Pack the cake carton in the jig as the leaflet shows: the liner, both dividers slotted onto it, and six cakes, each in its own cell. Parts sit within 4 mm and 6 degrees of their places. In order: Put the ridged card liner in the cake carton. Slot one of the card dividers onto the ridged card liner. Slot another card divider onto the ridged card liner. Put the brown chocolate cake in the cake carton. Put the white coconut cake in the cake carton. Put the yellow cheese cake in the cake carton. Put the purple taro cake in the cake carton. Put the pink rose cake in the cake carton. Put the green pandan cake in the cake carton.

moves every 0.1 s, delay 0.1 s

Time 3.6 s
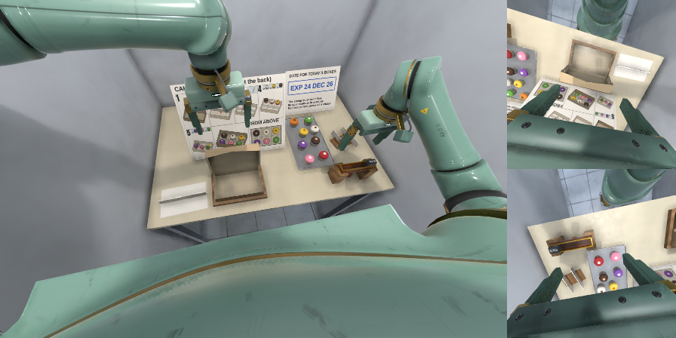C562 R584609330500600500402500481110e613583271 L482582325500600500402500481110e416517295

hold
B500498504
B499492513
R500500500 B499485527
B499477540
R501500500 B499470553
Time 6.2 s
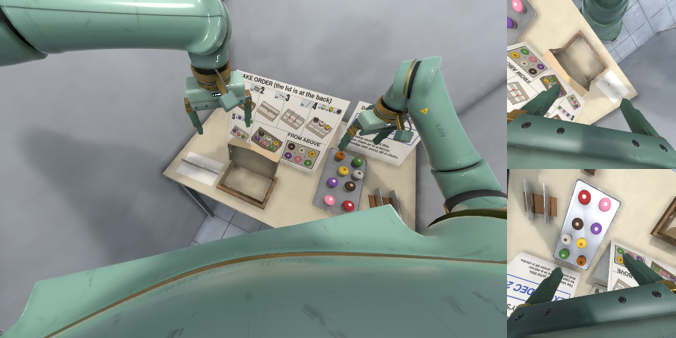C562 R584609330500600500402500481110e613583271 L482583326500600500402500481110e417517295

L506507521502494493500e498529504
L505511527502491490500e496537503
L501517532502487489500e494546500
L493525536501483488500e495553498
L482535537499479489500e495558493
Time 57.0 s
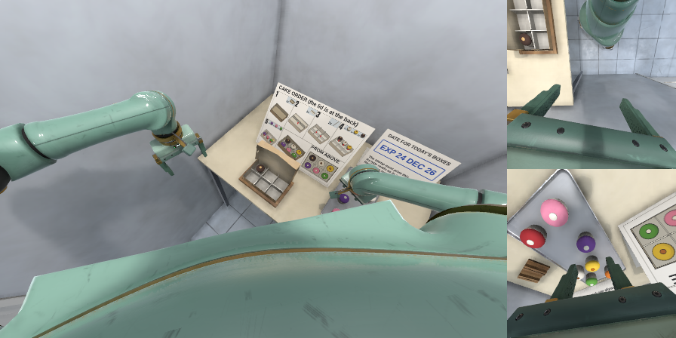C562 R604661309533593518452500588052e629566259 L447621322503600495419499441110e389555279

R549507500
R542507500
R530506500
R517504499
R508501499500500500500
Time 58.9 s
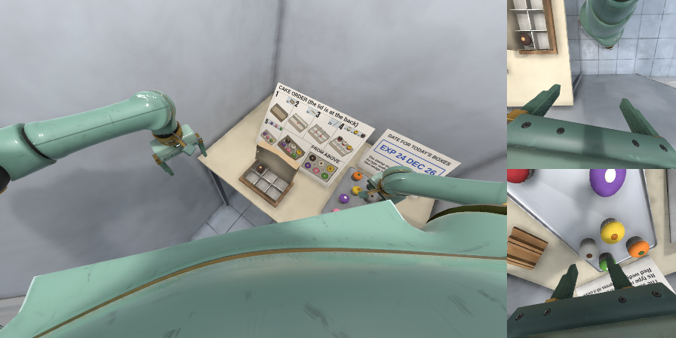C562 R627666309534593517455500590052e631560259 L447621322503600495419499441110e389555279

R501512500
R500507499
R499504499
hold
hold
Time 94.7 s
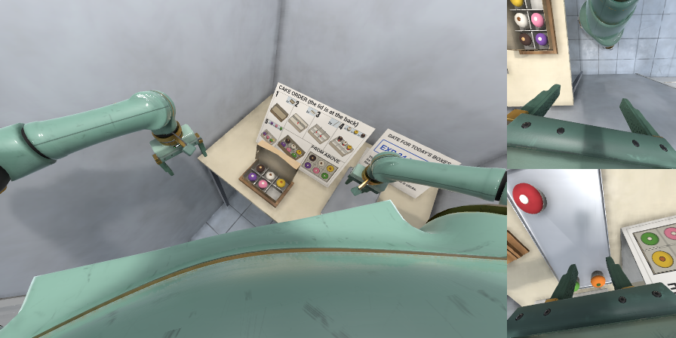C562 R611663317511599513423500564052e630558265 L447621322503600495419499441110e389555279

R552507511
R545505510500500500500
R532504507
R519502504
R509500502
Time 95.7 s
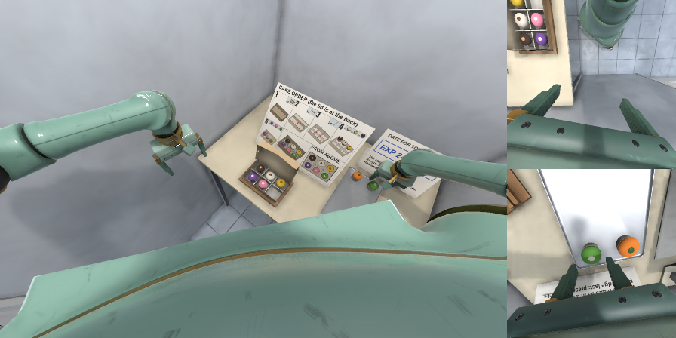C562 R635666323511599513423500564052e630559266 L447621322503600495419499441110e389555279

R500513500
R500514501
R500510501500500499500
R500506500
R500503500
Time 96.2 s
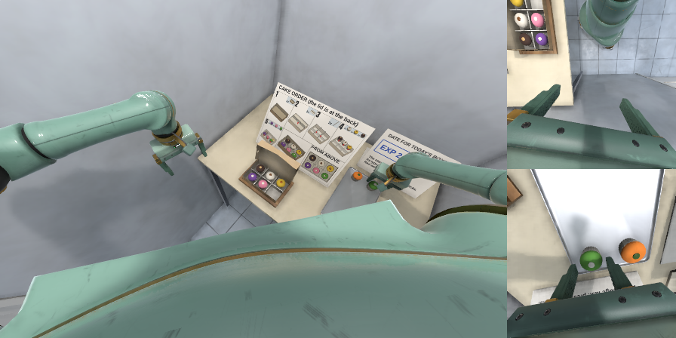C562 R635672323511599513423500564052e627564266 L447621322503600495419499441110e389555279

hold
R500501500
hold
hold
R500499499500500500485
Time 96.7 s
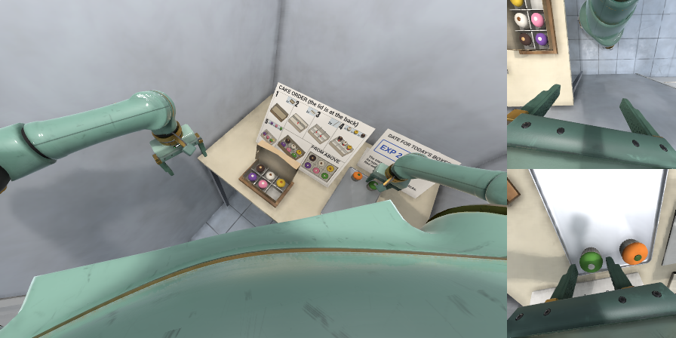C562 R635673323511598513423500564052e627566266 L447621322503600495419499441110e389555279

hold
hold
hold
R500498500
R499490500
R496480499
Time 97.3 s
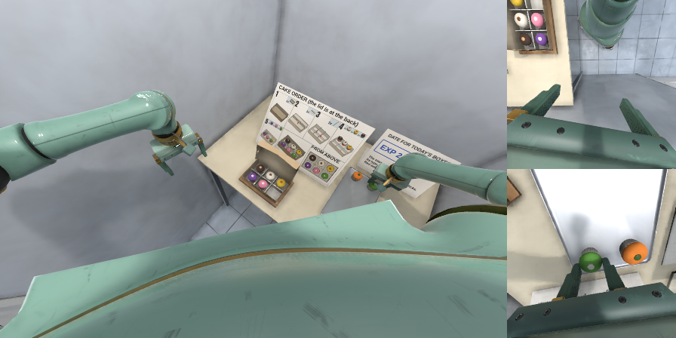C562 R635672323511599513423500564039e627565266 L447621322503600495419499441110e389555279

R484471496
R470467493
R458471491
R450477490
R446484490
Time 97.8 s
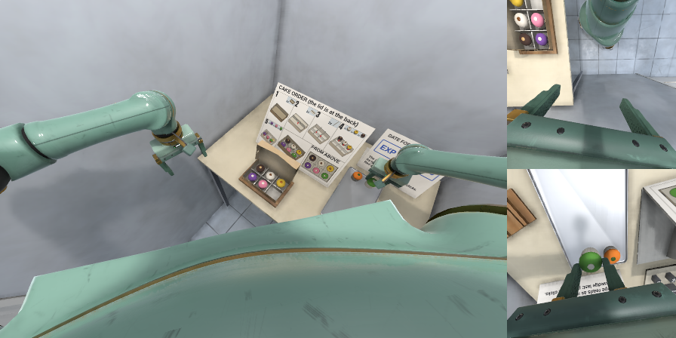C562 R622658320512598513423501564039e632552265 L447621322503600495419499441110e389555279

R444489490
R443495491
R442499492
R441501491
R440501489
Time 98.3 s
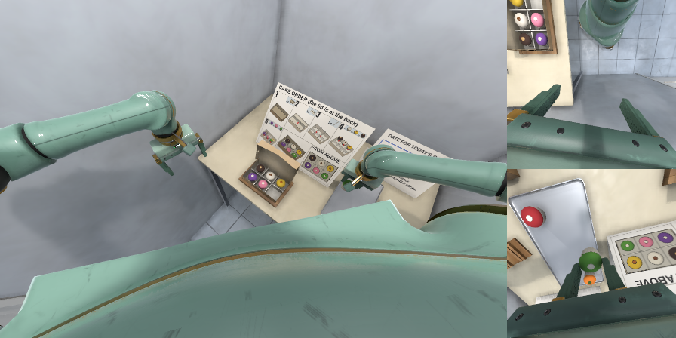C562 R592654316512598513423501564039e630558266 L447621322503600495419499441110e389555279

R441500489
R442499490
R443498492
R442498496
R442498500
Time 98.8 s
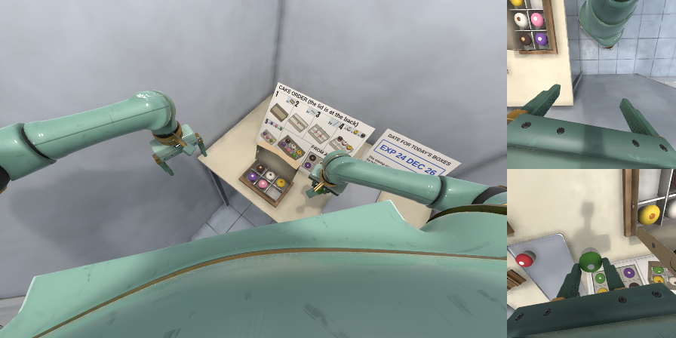C562 R562654311511598513423500564039e618579269 L447621322503600495419499441110e389555279

R441499504501501500500e455533517
R442503507
R444508510
R451514510
R459517509
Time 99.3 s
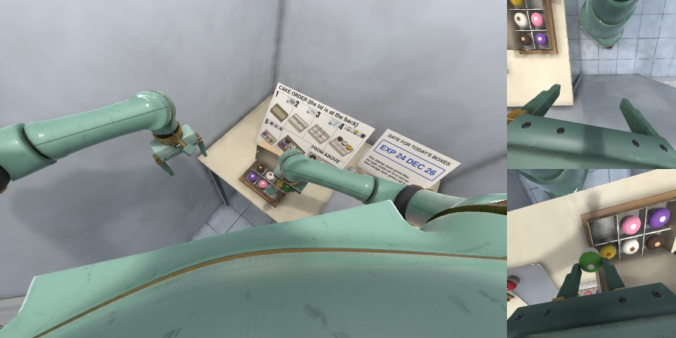C562 R530657316512598513424500564039e589598279 L447621322503600495419499441110e389555279

R475517505
R489514501
R498509499
R500505499
hold
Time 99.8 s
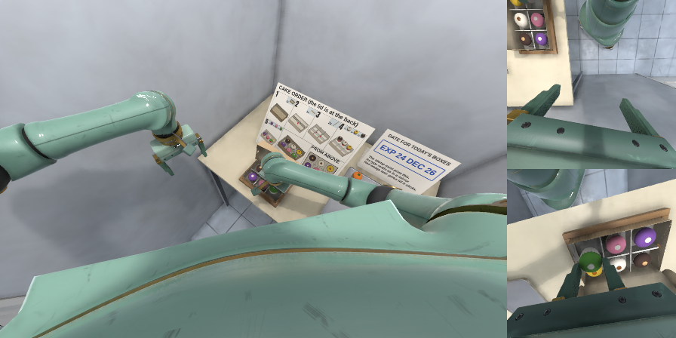C562 R523663317512598514423500564039e581601279 L447621322503600495419499441110e389555279

R501500500
hold
hold
R500505498
R500511497500499501500
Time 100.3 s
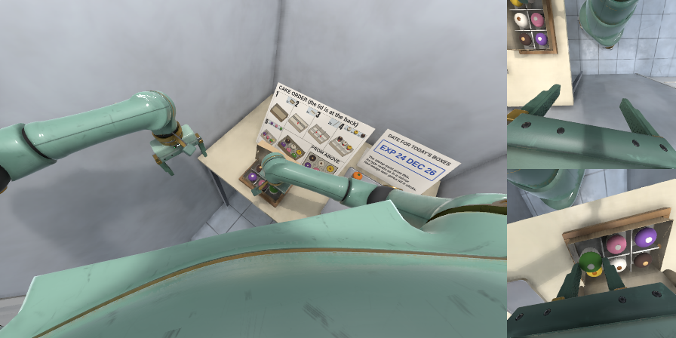C562 R523663317511598514423500564039e582601279 L447621322503600495419499441110e389555279

R501515497
R502515499
R501512500
R500508500
R499504499
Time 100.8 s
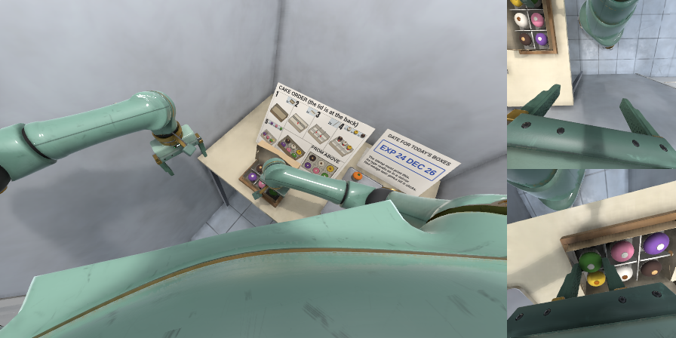C562 R524671317511598514423499564039e581601278 L447621322503600495419499441110e389555279

R499502499
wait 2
R500500500
hold
R500500500499500500504
hold
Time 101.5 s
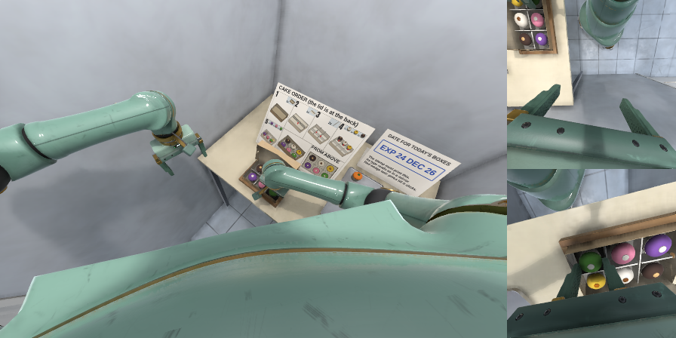C562 R523672316511599514423499564039e581602278 L447621322503600495419499441110e389555279

hold
hold
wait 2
R500491499501501500500
R499481499
R494472503500501500500e500497507
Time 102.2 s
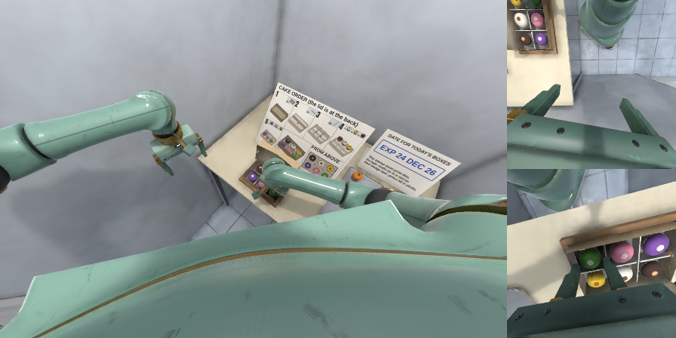C562 R523668316511599514423499564043e581601278 L447621322503600495419499441110e389555279

R488469508498500501540
R479470515496500503540
R474476518494500504540
R478484514496500503537
R486491508
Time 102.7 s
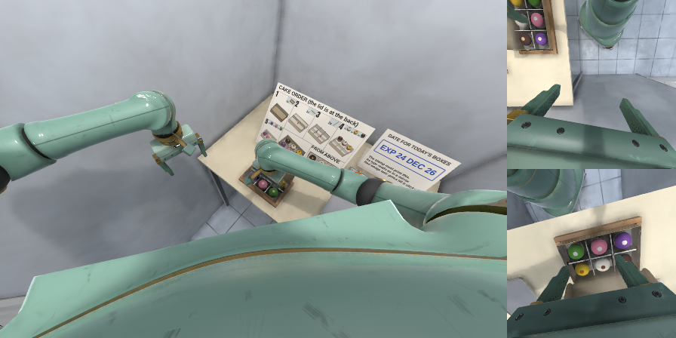C562 R514655323506600508424500564083e576600284 L447621322503600495419499441110e389555279

R493495504
R496497503
hold
hold
hold
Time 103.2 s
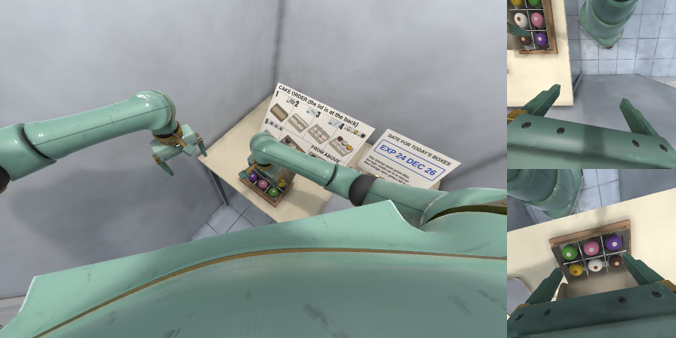C562 R512654325506600507423500564110e572599287 L447621322503600495419499441110e389555279

hold
hold
hold
hold
hold
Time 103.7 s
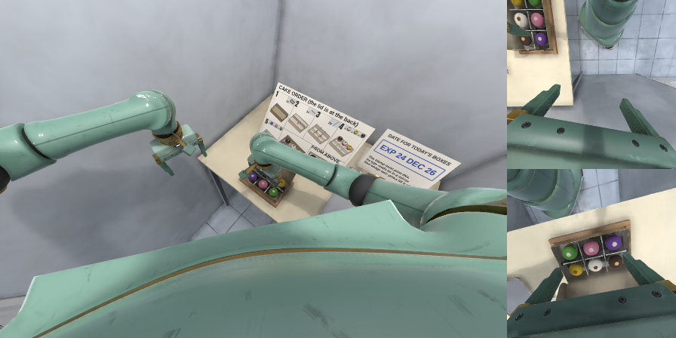C562 R512654325506600508423500564110e572599287 L447621322503600495419499441110e389555279

hold
hold
hold
hold
hold
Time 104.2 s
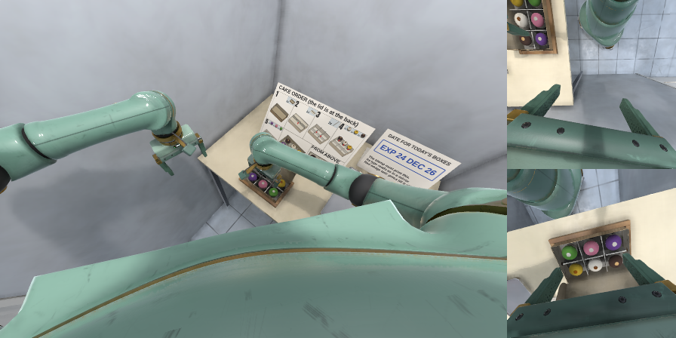C562 R512654325506600508423500564110e572599287 L447621322503600495419499441110e389555279

done
